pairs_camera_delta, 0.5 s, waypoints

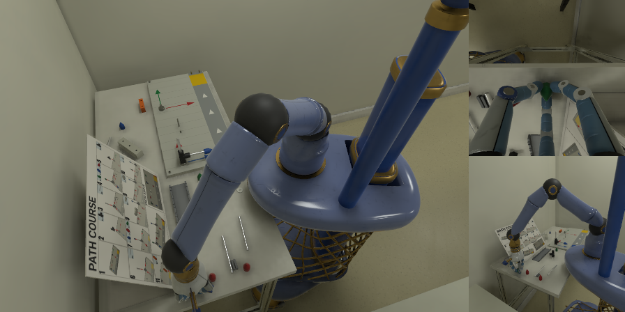R -111 365 803, 1 64 77, -98 -16 15, 14, tips 0 -16 146, 12 7 147, -14 7 146. Base. Camera 868, -1 -64 -77

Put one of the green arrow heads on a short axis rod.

position x=-11 y=-86 z=+3 rotation rx=-0.1 ry=+4.8 rz=+5.3 grip=-14 thumb thumb_x=+0 thumb_y=+11 thumb_z=-5 index index_x=-13 index_y=-9 index_z=-8 middle middle_x=+12 middle_y=-6 middle_z=-6 | base forward=+0 left=+0 turn_left=+0.0
